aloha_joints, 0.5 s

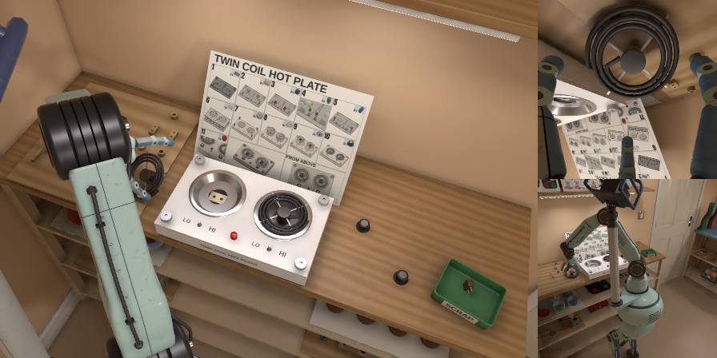R joints -48 24 109 -54 48 65, 411 281 101, 46 -26 -85, 84 43 33, 142, tips 0 -83 146, 71 41 146, -72 41 146. Torso joints 275. Base. Camera -177 -218 1030, 57 17 -80, 35 -94 5
[-0.845, 0.418, 1.910, -0.947, 0.841, 1.134, 1.00, 0.000, -0.083, 0.146, 0.071, 0.041, 0.146, -0.072, 0.041, 0.146, 0.275, 0.000, 0.000, 0.000]

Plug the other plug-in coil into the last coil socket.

[-0.915, 0.467, 1.879, -0.980, 0.888, 1.108, 1.00, 0.000, -0.084, 0.146, 0.071, 0.042, 0.146, -0.071, 0.041, 0.146, 0.275, 0.000, 0.000, 0.000]
